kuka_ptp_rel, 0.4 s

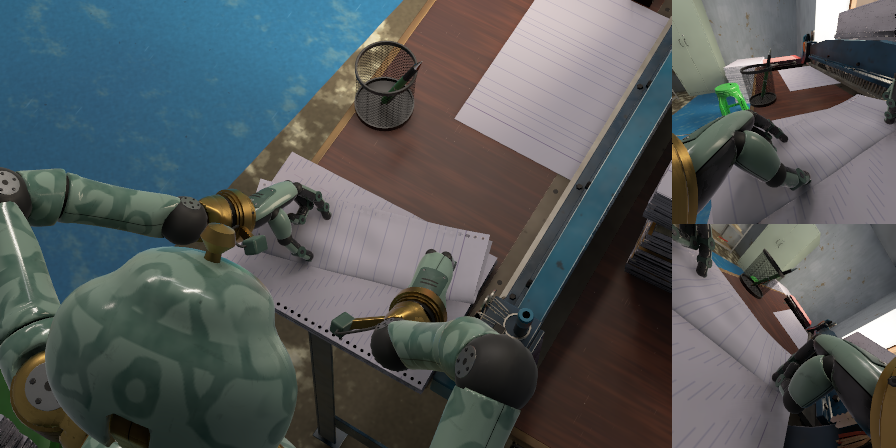R joints 116 -3 34 108 36 54 -46, 454 -28 37, 26 -5 -96, 96 15 25, 0, tips 18 37 67, 15 40 104, 5 36 62. L joints 94 61 54 114 16 23 -51, 437 140 33, 11 -61 -78, -99 -17 0, 32, tips 15 -8 105, 14 -68 106, 5 -37 61. Torso joints 658. Camera -34 -206 1309, 35 23 -91, 54 -84 -1

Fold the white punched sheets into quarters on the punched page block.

R: PTP_REL {A1 7.04, A2 -0.40, A3 -0.47, A4 1.28, A5 10.56, A6 0.73, A7 -7.90}
L: PTP_REL {A1 0.24, A2 0.04, A3 -0.12, A4 0.12, A5 0.20, A6 0.01, A7 -0.11}
L: GRIP(31.6)
